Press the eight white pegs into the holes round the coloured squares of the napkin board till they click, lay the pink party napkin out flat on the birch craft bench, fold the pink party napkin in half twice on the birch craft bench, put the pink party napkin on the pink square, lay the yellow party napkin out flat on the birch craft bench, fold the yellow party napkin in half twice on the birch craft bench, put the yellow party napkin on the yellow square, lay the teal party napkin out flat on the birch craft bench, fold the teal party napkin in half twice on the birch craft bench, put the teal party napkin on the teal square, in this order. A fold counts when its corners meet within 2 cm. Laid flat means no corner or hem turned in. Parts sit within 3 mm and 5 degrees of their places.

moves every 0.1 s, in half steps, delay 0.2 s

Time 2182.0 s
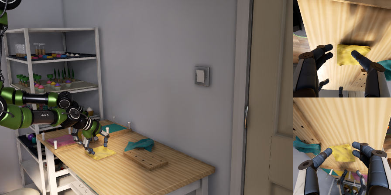C512 R439629575515592537412530462050t500466645i512533646m488533646e365554483 L416633613511599489577499564046t500532646i512469647m488469647e314557589

R476490448502508492500 L514502478502500509500
R475490450500506492500 L518506471502502511500
R473492452500506492500 L523510468502502511500
R473494452500506492500 L525512468502500513500
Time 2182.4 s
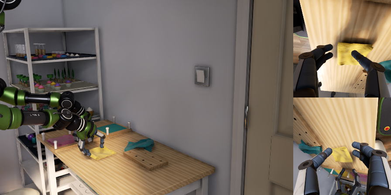C512 R436627566520590538412533467050t500466645i512533646m488533646e359551476 L418633610507599489577501564046t500532646i512469647m488469647e318557590

R473496450500508492500 L527512469502500513500
R473494450500508492500 L527510469504500513500
R473494450500506492500 L527510467502500513500
R475494452502506492500 L527508469502502511500
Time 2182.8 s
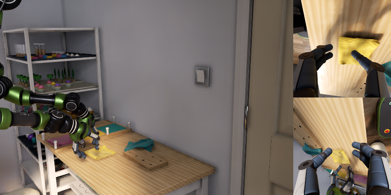C512 R432626558525589537412537470050t500466645i512533646m488533646e355548469 L422635605500600490577506564046t500532646i512469647m488469647e325556590

R478496459502506492500 L522508472502500509500
R480496467 L514506478502500509500
R487496481
R494498491498502498500 L503500495
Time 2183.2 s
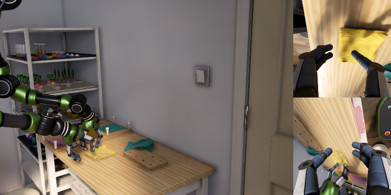C512 R429625550531588536413541473050t500466645i512533646m488533646e352544462 L426637600493599492576510564046t500532646i512469647m488469647e334554590

hold
R496500499
hold
hold
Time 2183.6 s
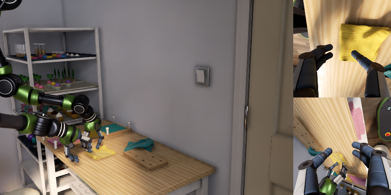C512 R427625547532588536413543474050t500466645i512533646m488533646e352543460 L428637598491599492576512564046t500532646i512469647m488469647e337554590

L498502500
L496506501
L495508503500502500500
L493510505
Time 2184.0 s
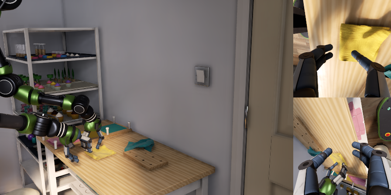C512 R427625547533588535413543474050t500466645i512533646m488533646e352543459 L428638598491599492576512564046t500532646i512469647m488469647e337554590

L491510504
L491512502
L493514503
L493514503
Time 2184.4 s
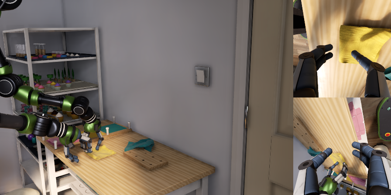C512 R427625547533588535413543474050t500466645i512533646m488533646e352543459 L427639599491599492577512563046t500532646i512469647m488469647e337554590

L496514501
L498514502
L498514500
L500512500
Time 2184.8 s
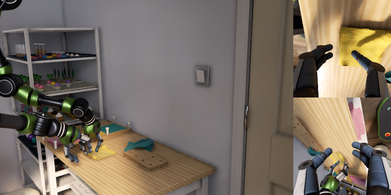C512 R427625547533588535413543474050t500466645i512533646m488533646e352543459 L426642599491599492577512563046t500532646i512469647m488469647e337554590

L500512498
L500512498
L498510500
L498508500
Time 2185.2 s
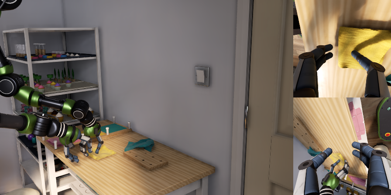C512 R427625547533588535413543474050t500466645i512533646m488533646e352543459 L426644599490599492576512563046t500532646i512469647m488469647e338553590

L498498500i500500499
hold
hold
hold
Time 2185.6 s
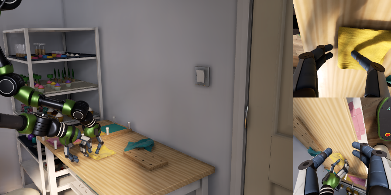C512 R427625547533588535413543474050t500466645i512533646m488533646e352543459 L426645599491599493577512563045t500531645i512469647m488469647e339553590

hold
hold
Lt500501500
L498500500
L498502500
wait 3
L496502499
L495502497
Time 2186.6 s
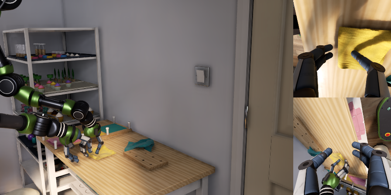C512 R427625547533588535413543474050t500466645i512533646m488533646e352543459 L426645599491599493577512563046t500532645i512469646m488469647e339553590

L491502494t500502501
L487502491
L484502491t500501501
L482504488
L480504488t500499500
